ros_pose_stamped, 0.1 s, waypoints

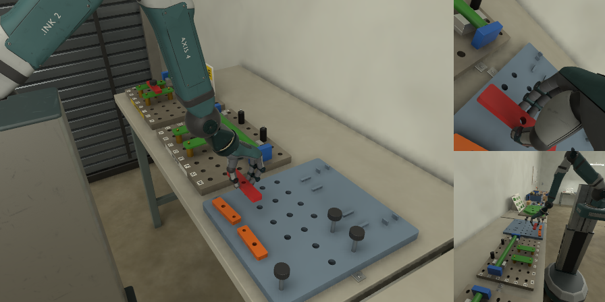R 98 -464 960, 0 5 -100, 5 -100 -5, 23, tips 15 25 124, 24 63 125, 7 63 125. Base. Camera -563 -144 1529, 77 -32 -54, -42 -91 -6
pose: {position: {x: 0.0979, y: -0.4642, z: 0.9599}, orientation: {x: -0.999, y: -0.025, z: 0.001, w: 0.027}}
gripper: {position: 0.0230}
thumb: {thumb_x: 0.0151, thumb_y: 0.0249, thumb_z: 0.1241}
index: {index_x: 0.0242, index_y: 0.0628, index_z: 0.1255}
middle: {middle_x: 0.0066, middle_y: 0.0629, middle_z: 0.1254}
base: {forward: 0.0000, left: 0.0000, turn_left: 0.000}

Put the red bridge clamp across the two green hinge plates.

pose: {position: {x: 0.0980, y: -0.4636, z: 0.9602}, orientation: {x: -0.999, y: -0.025, z: 0.001, w: 0.027}}
gripper: {position: 0.0092}
thumb: {thumb_x: 0.0170, thumb_y: 0.0420, thumb_z: 0.1191}
index: {index_x: 0.0228, index_y: 0.0542, index_z: 0.1229}
middle: {middle_x: 0.0056, middle_y: 0.0543, middle_z: 0.1213}
base: {forward: 0.0586, left: 0.0000, turn_left: 0.000}
